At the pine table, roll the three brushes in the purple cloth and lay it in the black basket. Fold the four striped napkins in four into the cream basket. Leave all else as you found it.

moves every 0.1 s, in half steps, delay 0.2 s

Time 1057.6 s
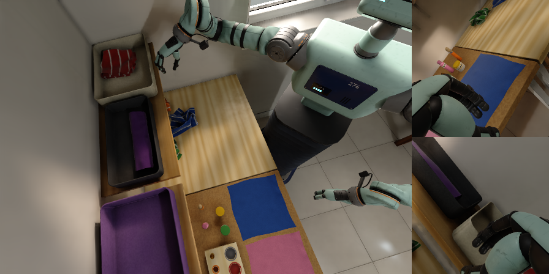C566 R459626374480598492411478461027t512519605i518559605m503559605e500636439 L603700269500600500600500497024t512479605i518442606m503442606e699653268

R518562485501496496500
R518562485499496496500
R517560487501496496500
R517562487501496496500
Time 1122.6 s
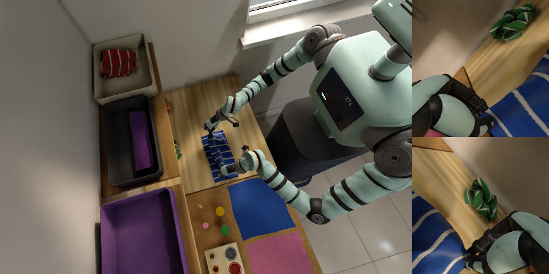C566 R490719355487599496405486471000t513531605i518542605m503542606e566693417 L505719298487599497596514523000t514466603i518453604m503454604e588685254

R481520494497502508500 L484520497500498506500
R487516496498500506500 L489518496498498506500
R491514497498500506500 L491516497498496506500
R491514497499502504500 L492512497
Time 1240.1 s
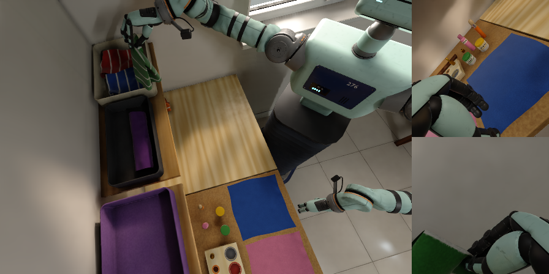C566 R441588363440579485424438481000t512529605i518541605m504542605e495613431 L587705260500600500596500527026t513480604i518441605m503441605e682655261

hold
hold
hold
hold
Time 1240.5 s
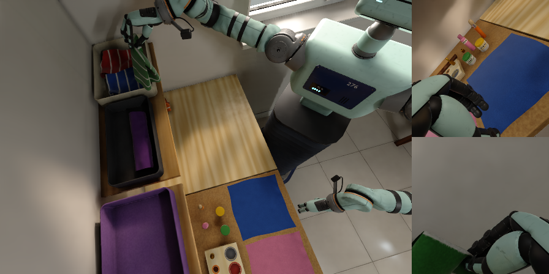C566 R441588363440579485424438481000t512529605i518541605m504542605e495613431 L587705260500600500596500527026t513480604i518441605m503441605e682655261

hold
hold
hold
hold
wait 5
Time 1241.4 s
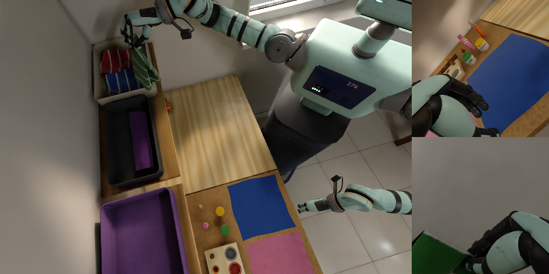C566 R441588363440579485424438481000t512529605i518541605m504542605e495613431 L587705260500600500596500527026t513480604i518441605m503441605e682655261

R492498525501500496500
R480500548503500492500
R475504555501502490500
R475504555501502490500
R475502555503502491500
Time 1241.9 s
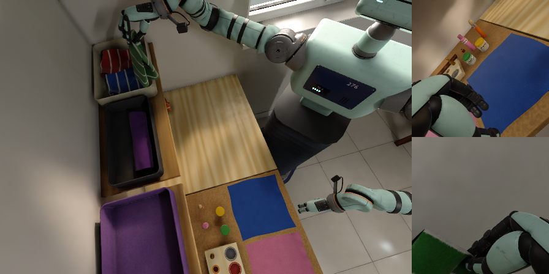C566 R438588369443581486421441480000t512529605i518541605m504542605e494617431 L587705260500600500596500527026t513480604i518441605m503441605e682655261

R476500553503502491500
R478500554503502491500
R478500554503502491500
R479502554503502491500
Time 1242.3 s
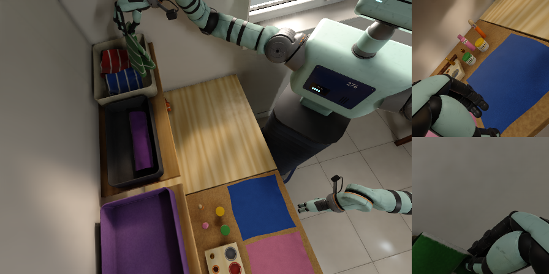C566 R431590381450586487417448480000t512529605i518541605m504542605e494621431 L587705260500600500596500527026t513480604i518441605m503441605e682655261

R483506556503500492500
R483508556503500492500
R483506557503502492500
R483506556503502492500
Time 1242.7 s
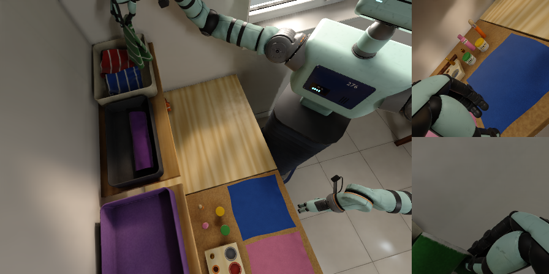C566 R427592393456589489413455479000t512529605i518541605m504542605e494623432 L587705260500600500596500527026t513480604i518441605m503441605e682655261

R485508552503502492500
R493516533503502492500
R503524516502500494500
R506528508504500495500
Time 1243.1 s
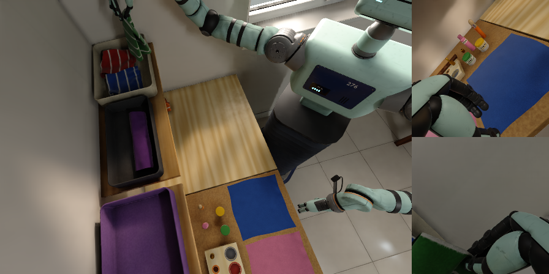C566 R423594405462592490410461479000t512529605i518541605m504542605e494624432 L587705260500600500596500527026t513480604i518441605m503441605e682655261

R506528508504500495500
R506530506502500494500
R506526506500500494500
R504514506
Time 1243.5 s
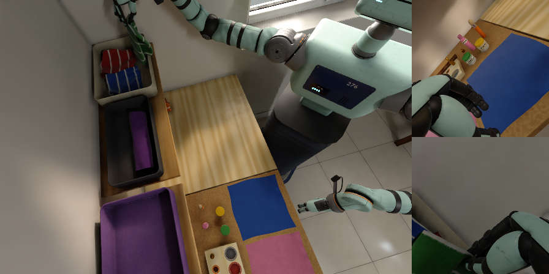C566 R423602407466594492409465478000t512529605i518541605m504542605e495628433 L587705260500600500596500527026t513480604i518441605m503441605e682655261

R504502501
hold
hold
hold
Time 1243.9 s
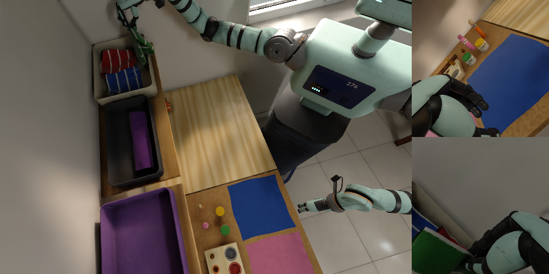C566 R423605408468594492408467478000t512529605i518541605m504542605e495631433 L587705260500600500596500527026t513480604i518441605m503441605e682655261

hold
R504494501
R504494499
hold
hold
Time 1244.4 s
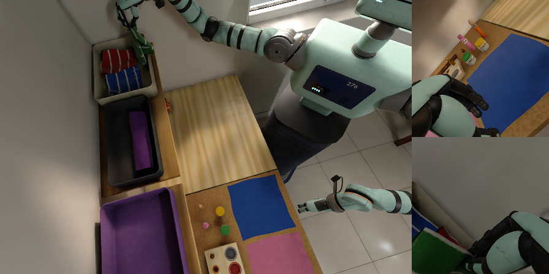C566 R423605408468594492408467478000t512529605i518541605m504542605e495631433 L587705260500600500596500527026t513480604i518441605m503441605e682655261

hold
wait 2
R494504498501500498500
R482512496501500496500
R477514494501500496500
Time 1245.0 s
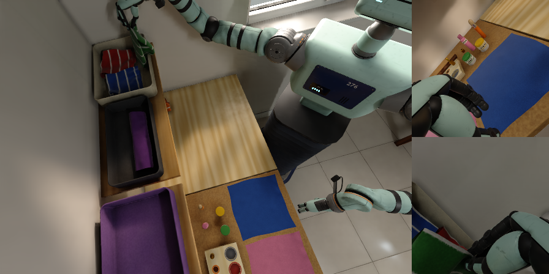C566 R423605407468594492408467478000t512529605i518541605m504542605e495631433 L587705260500600500596500527026t513480604i518441605m503441605e682655261

R477516494501500496500
R479516495
R480514495
R480514495
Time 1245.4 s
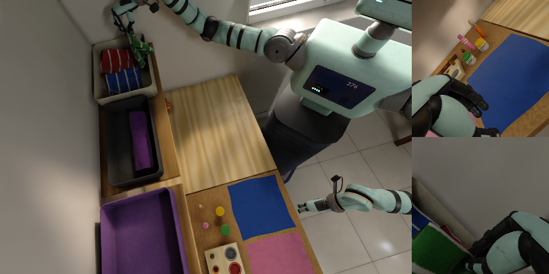C566 R418609406471596493407470478000t512529605i518541605m504542605e494630432 L587705260500600500596500527026t513480604i518441605m503441605e682655261

R480514495
R480514495
R479514495
R480512495
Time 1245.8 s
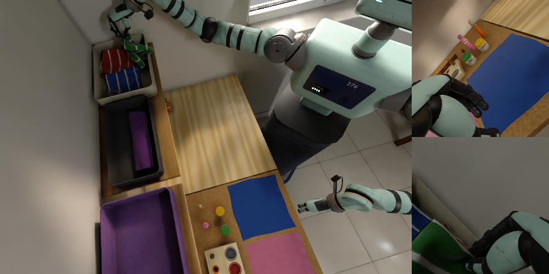C566 R413613405472596493407471478000t512529605i518541605m504542605e493630430 L587705260500600500596500527026t513480604i518441605m503441605e682655261

R482512496
R485512495499500504500
R484510497
R484510497
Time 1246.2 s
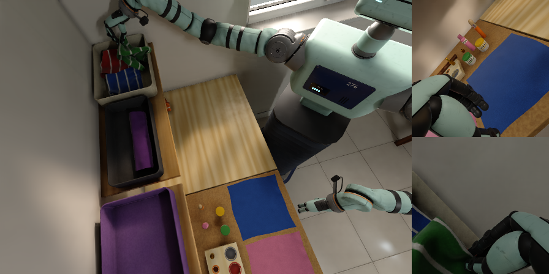C566 R408617404472596493407471478000t512529605i518541605m504542605e492630428 L587705260500600500596500527026t513480604i518441605m503441605e682655261

R485508495
R492504497501500503500
hold
hold
